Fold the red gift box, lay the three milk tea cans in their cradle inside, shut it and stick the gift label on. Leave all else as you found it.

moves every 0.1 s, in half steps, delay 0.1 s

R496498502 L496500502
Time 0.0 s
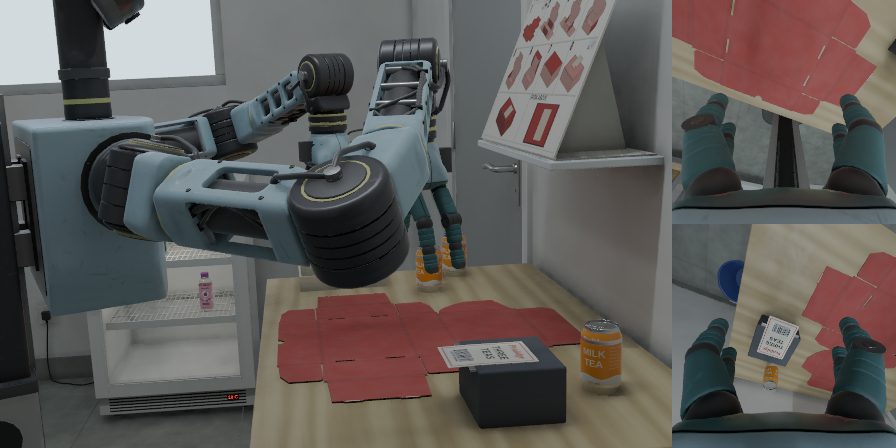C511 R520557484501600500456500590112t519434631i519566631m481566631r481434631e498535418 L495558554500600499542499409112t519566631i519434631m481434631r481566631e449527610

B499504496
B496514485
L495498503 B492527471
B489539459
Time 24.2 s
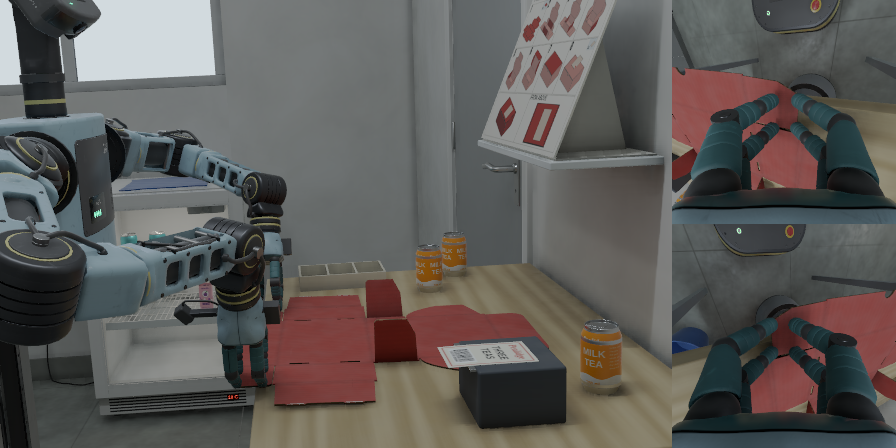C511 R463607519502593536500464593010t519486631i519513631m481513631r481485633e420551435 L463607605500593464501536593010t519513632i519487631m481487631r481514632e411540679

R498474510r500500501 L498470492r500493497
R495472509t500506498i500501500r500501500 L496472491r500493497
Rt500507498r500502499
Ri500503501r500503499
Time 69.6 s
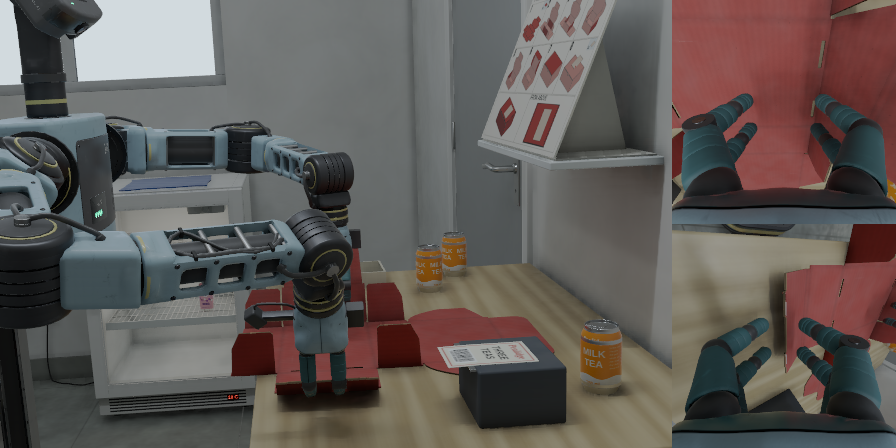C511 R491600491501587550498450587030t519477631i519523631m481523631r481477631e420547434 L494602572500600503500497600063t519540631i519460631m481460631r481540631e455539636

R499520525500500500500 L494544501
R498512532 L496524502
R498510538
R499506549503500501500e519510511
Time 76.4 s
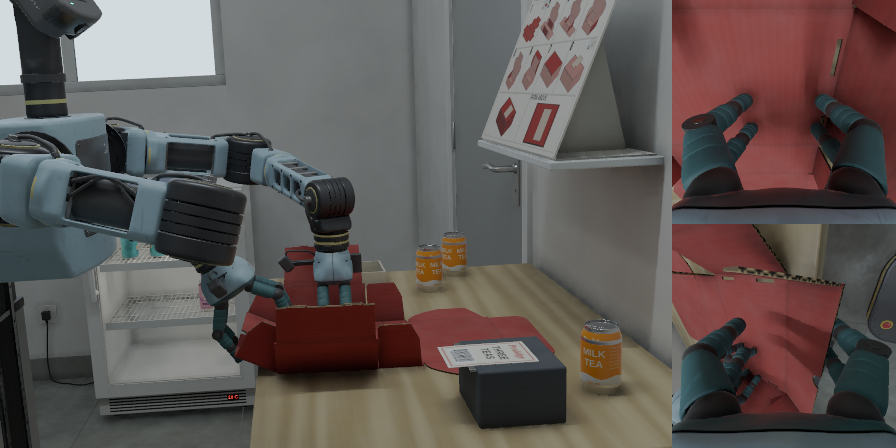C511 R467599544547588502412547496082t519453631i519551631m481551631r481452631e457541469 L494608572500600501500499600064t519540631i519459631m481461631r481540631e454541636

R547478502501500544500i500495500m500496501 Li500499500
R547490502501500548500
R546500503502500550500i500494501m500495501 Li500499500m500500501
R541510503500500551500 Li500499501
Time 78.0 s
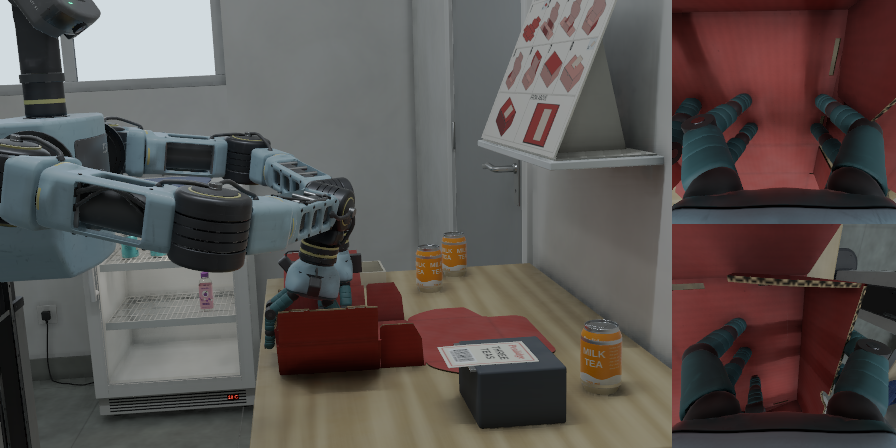C511 R480605544476597501403476497079t519453631i519548631m481548630r481453631e459546476 L494608572500600502499498600065t519540631i519459631m481461631r481540631e454541636

Rt499498500m500497501
L497488499t500488500i500512500m500512500r500488500
Rt499497500r500498500 L502456499
Rm500496502 L509420500t500489500i500512500m500512500r500488500
L513394500i500505500m500505500r500495500
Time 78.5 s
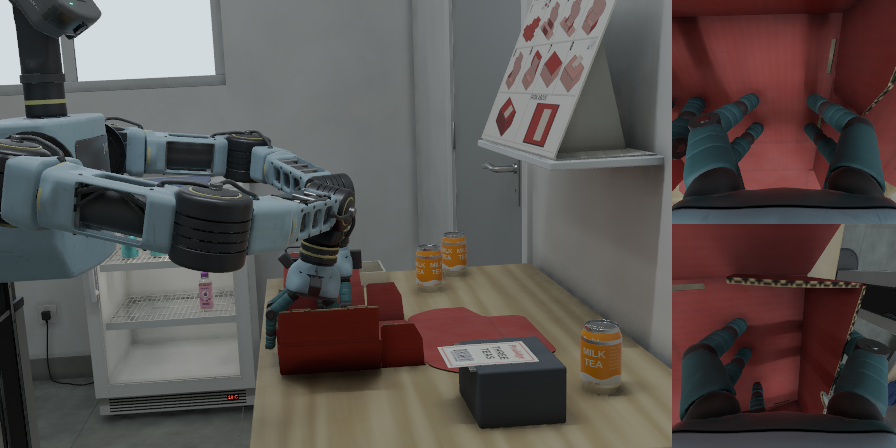C511 R481605544476597501403477497077t519454631i519547631m481547631r481453631e459546476 L495603572500600502500498600043t519528631i519469631m481471631r481529631e455539636

Rt500496499 L527394509t500499500m500501500r500499500
Rr500497500 L544408523t500488497i500519495m500519495r500481495
Rt500495499i500499500 L564428541498498501500t500499500i500503500m500501500r500498500
Rm500498500r500496500 L579444555
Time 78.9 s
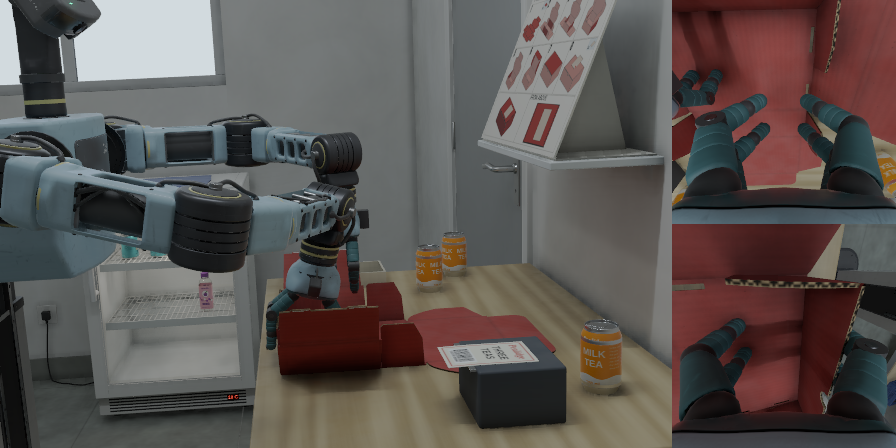C511 R481605544476597501403477497078t519452631i519546631m481547632r481453631e459546476 L501587575500600502499498600024t519521630i519480629m481481629r481519629e455532636

Rt500497500i500500501 L583456558
Ri500501500 L573464552498498501500
L555474536t500501500
Rr500495500 L532486520499498498500r500501500
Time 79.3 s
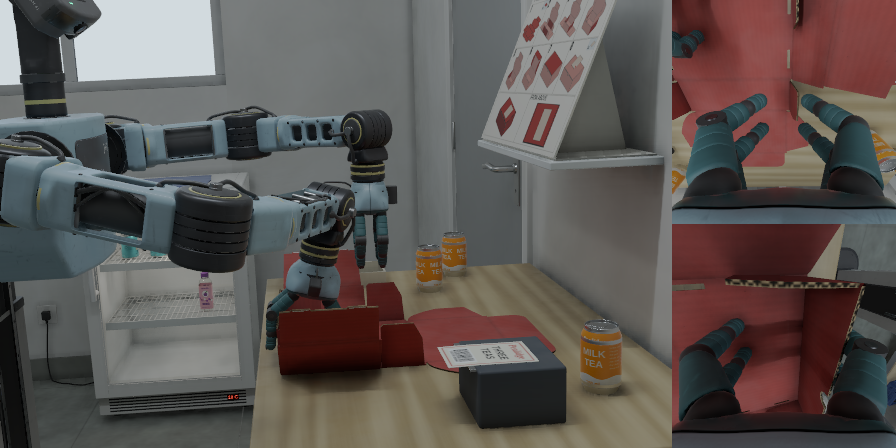C511 R481605544477597501403477497080t519451631i519547631m481547632r481453631e459546476 L513580584499600501498499600035t519525631i519475631m481474631r481525631e456529634

Rt500498501m500499500
hold
Rr500494500 L501500502
hold
Rm500499499
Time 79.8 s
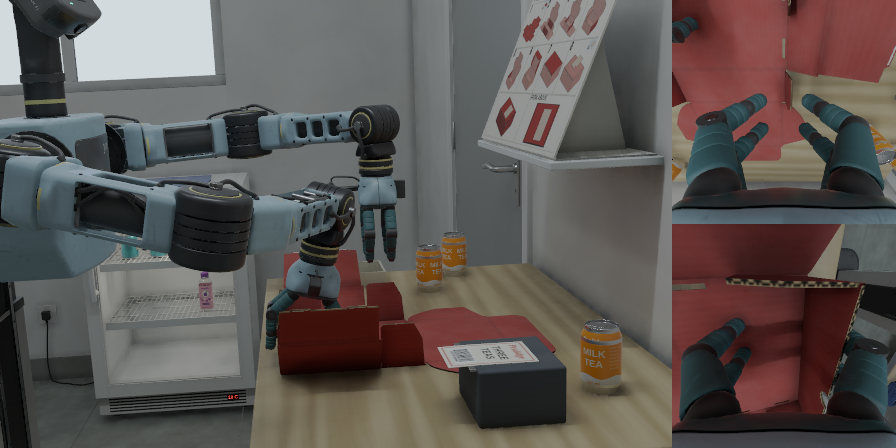C511 R481605544477597500403477497080t519452631i519548631m481548631r481452631e459546476 L515579585500600501498499600035t519526631i519474631m481474631r481526631e456529633

Ri500500499r500495499
L502502499
hold
L503502496
Ri500501501m500499501
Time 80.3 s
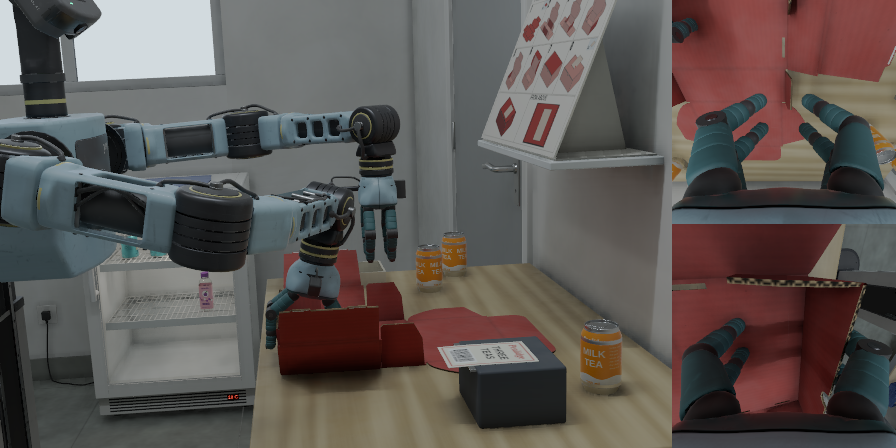C511 R481605544477597500403477497080t519452631i519548630m481548630r481450631e459546476 L515579585500600501498499600035t519526631i519474631m481474631r481526631e456529633

Rr500498500
Rm500499501r500499500
Rt500498499i500499500
R499512498501500506500t500499499i500498500m500497500r500502500 L500504500
Rt500505500i500490500m500489500r500511501 L501520502
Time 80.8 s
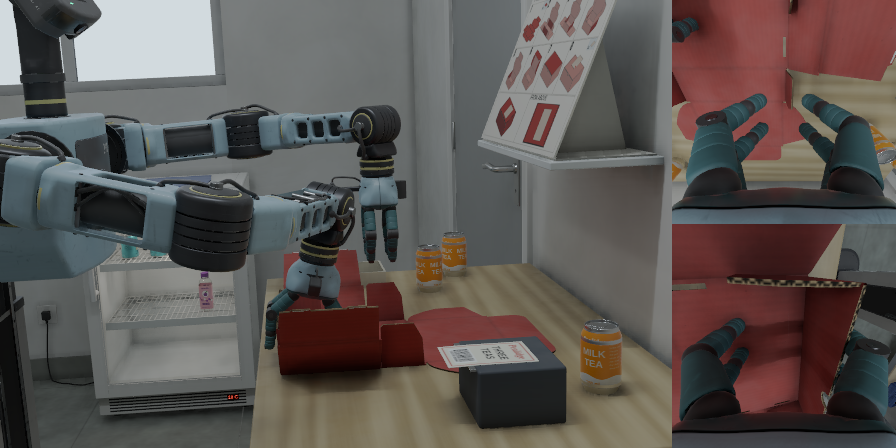C511 R481605544477597500403477497081t519452631i519549631m481549631r481450631e459546476 L516580585500600501498499600035t519526631i519474631m481474631r481526631e456529633

Rt500510500i500484500m500483500r500517501 L504538505
Rt500506501i500489501m500488501r500513502 L502552510
Rt500502501i500497501m500495501r500507501 L500558513
Rt500494500i500506500m500505500r500496500 L498564514
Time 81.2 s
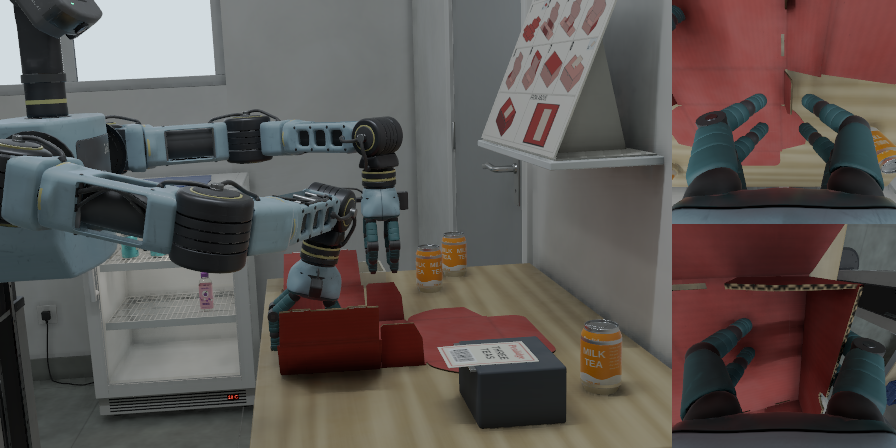C511 R481605544476597501403476497066t519459631i519541632m481541631r481459631e459546476 L516587586500600501498499600035t519526631i519474631m481474631r481526631e456532633

R497510499t500491499i500509499m500508499r500491499 L499564512
Rt500490499i500509499m500509499r500490499 L498558505
Rt500490500i500506499r500490500 L498546501
Rt500492500i500504499r500491500 L500528500
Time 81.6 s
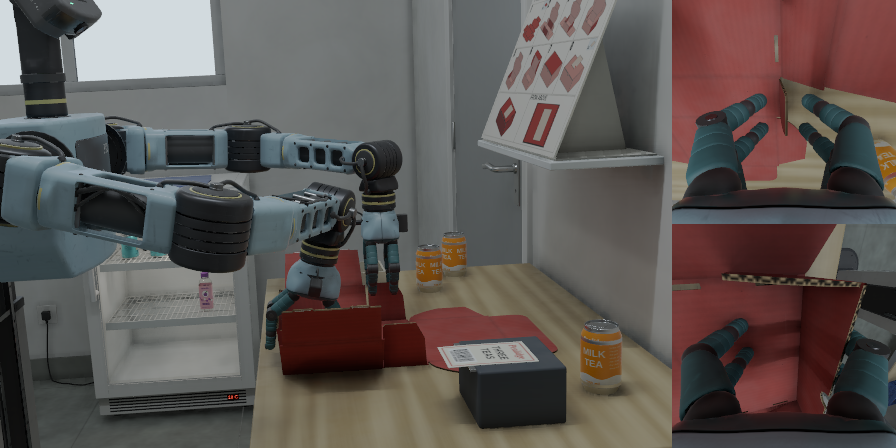C511 R481605544476597501403477497080t519454631i519550631m481550631r481454631e459546476 L516597587500600501498499600035t519526631i519474631m481474631r481526631e455537634

Rt500492500
Ri500501500
Ri500498500m500499500r500493499
Ri500496501m500498501
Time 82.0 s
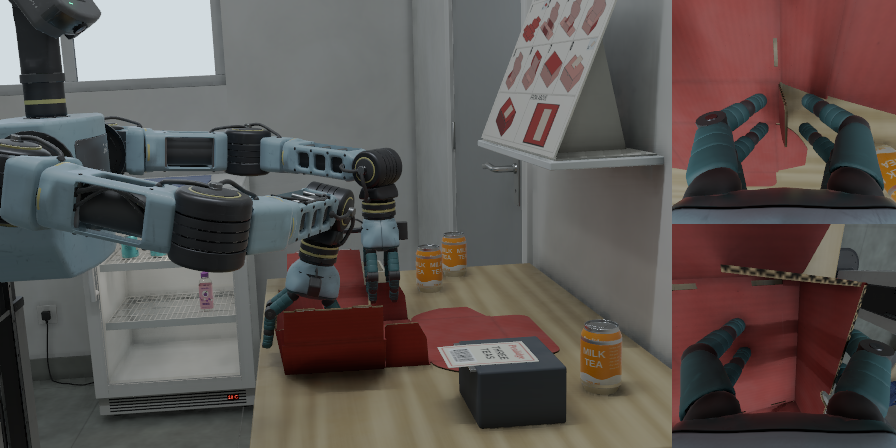C511 R481605544477597501403477497084t519452631i519552630m481552630r481452631e459546476 L516598588500600501498499600035t519526631i519474631m481474631r481526631e455537634

Rm500497501
Ri500497501m500497501 Lt500504500m500502500r500497500
Ri500497501m500496501 Lm500510501r500488500
Ri500497500m500496500r500496500 Lm500519494r500481494
Rr500497500 Lm500519494r500482494
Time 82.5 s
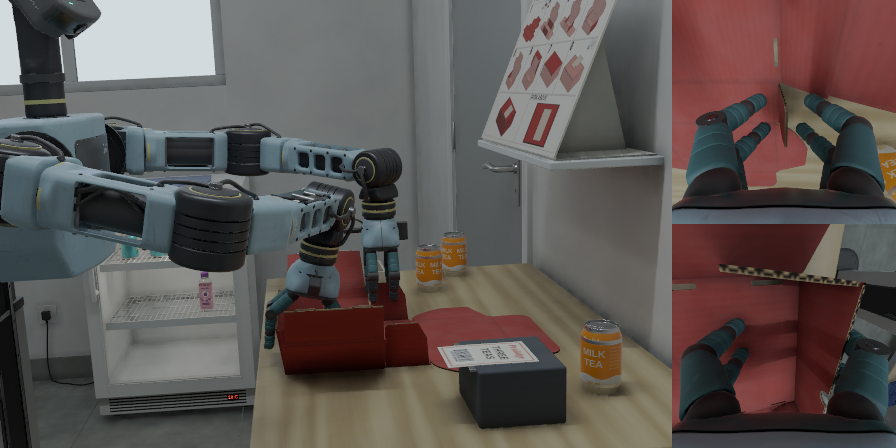C511 R481605544477597500403477497081t519452631i519549631m481550631r481450631e459546476 L516598587500600501498499600038t519529631i519474631m481479632r481519631e455537634

Rm500497500 Lm500518493r500482492
Rm500497500r500498500 Lm500517491r500483491
Lt500501501m500516491r500484491
Lm500516490r500484490
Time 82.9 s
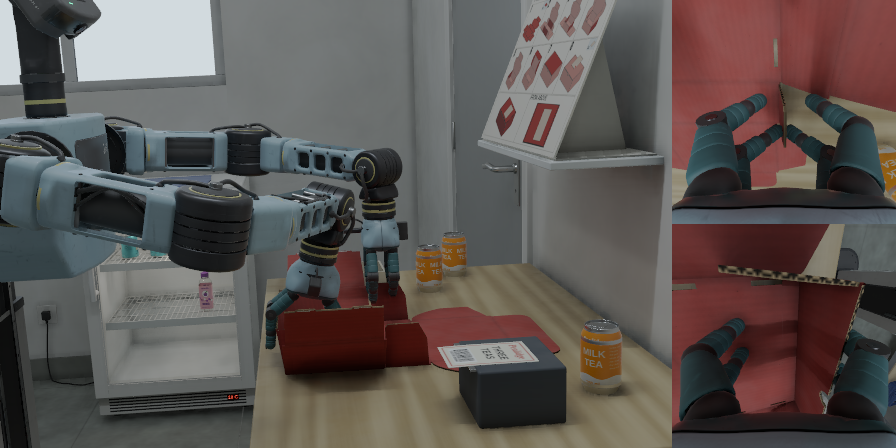C511 R481605544477597501403477497080t519452631i519547631m481548631r481450631e459546476 L516598587500600501498499600039t519530631i519474631m481493627r481507626e455537634

Rr500499500 Lm500516491
Rt500495499
Rr500500501 Lt500500499
Ri500500501m500499501 Lt499499498
Rr500500501
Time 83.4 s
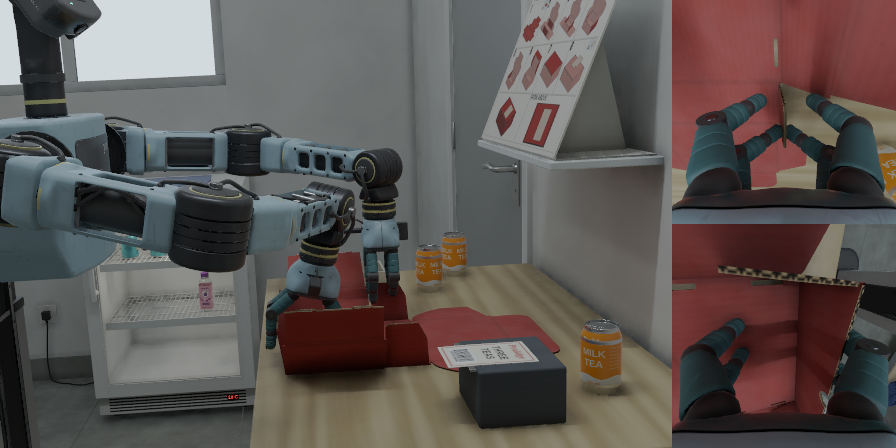C511 R481605544477597501403477497081t519450631i519547631m481547631r481450631e459546476 L516598587500600501498499600039t519530631i519474631m481493627r481506626e455537634

Rt500497500
Rt500498500
Rt500499500r500501500 L499500498
Ri500499500 L498500492
Rt500500501m500498500 L497498484
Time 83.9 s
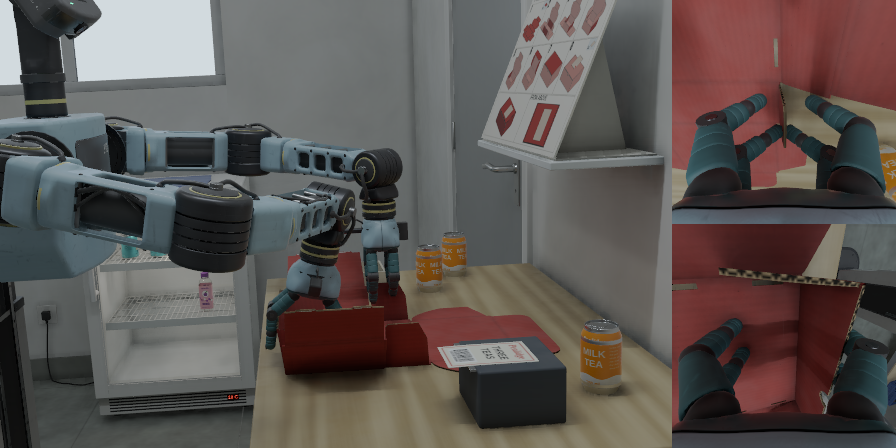C511 R481605544477597501403477497083t519449631i519548632m481548631r481451631e459546476 L516598587500600501498499600039t518529630i519474631m481493627r481506626e456537634

Rt500500501 L494498474
Rt500501501 L488494470
L478490477
L467484487
